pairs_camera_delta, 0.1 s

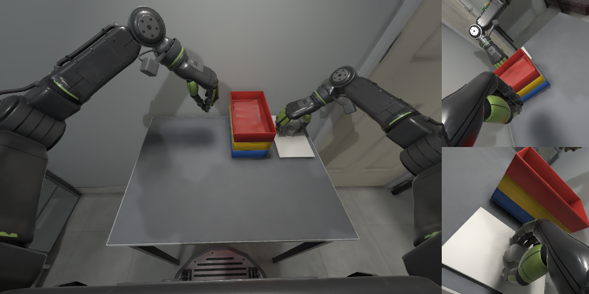R 268 -63 643, 0 63 77, -100 2 -2, 56, tips 15 12 124, 21 82 126, 4 82 125, -12 83 121, -27 84 109. L -47 -119 493, 0 58 81, -100 2 -2, 0, tips 14 -45 123, 21 -51 126, 4 -50 125, -12 -51 122, -28 -53 109. Base. Camera 488, 0 -63 -77

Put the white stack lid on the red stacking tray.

R: position x=+0 y=+0 z=+0 grip=-1 thumb thumb_x=+0 thumb_y=+2 thumb_z=+0 index index_x=+0 index_y=-1 index_z=+0 middle middle_x=+0 middle_y=-1 middle_z=+0 ring ring_x=+0 ring_y=-1 ring_z=+0 little little_x=+0 little_y=-1 little_z=+0 | L: position x=+0 y=+1 z=+0 rotation rx=+0.0 ry=-0.1 rz=+0.1 grip=+1 thumb thumb_x=+3 thumb_y=-13 thumb_z=-6 index index_x=-1 index_y=+10 index_z=-4 middle middle_x=+0 middle_y=+3 middle_z=-1 ring ring_x=+0 ring_y=+0 ring_z=+0 little little_x=+0 little_y=+0 little_z=+0 | base forward=+0 left=+0 turn_left=+0.0
